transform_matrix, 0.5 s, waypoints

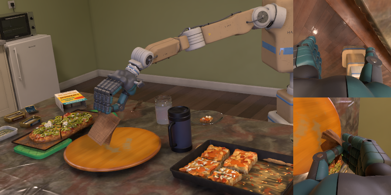R 412 -1034 199, 39 -68 -62, 31 -54 78, 0, tips 0 -9 177, 43 10 182, 14 10 182, -14 10 182, -43 10 182. L 652 241 94, -2 0 -100, 0 -100 0, 156, tips 0 97 180, 43 -93 183, 14 -93 183, -14 -93 183, -43 -93 183. Camera 1952 -1021 728, -95 10 -31, 13 99 -9
right matrix: 0.867 0.307 0.392 0.412 0.498 -0.542 -0.677 -1.034 0.005 0.782 -0.623 0.199; gripper: 0.000; thumb: 0.000 -0.009 0.177; index: 0.043 0.010 0.182; middle: 0.014 0.010 0.182; ring: -0.014 0.010 0.182; little: -0.043 0.010 0.182
left matrix: 1.000 0.000 -0.020 0.652 0.000 -1.000 0.003 0.241 -0.020 -0.003 -1.000 0.094; gripper: 0.156; thumb: 0.000 0.097 0.180; index: 0.043 -0.093 0.183; middle: 0.014 -0.093 0.183; ring: -0.014 -0.093 0.183; little: -0.043 -0.093 0.183

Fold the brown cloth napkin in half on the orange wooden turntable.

right matrix: 0.867 0.308 0.392 0.412 0.499 -0.542 -0.676 -1.033 0.004 0.782 -0.623 0.199; thumb: 0.000 0.005 0.170; index: 0.043 0.004 0.179; middle: 0.014 0.004 0.179; ring: -0.014 0.004 0.179; little: -0.043 0.004 0.179
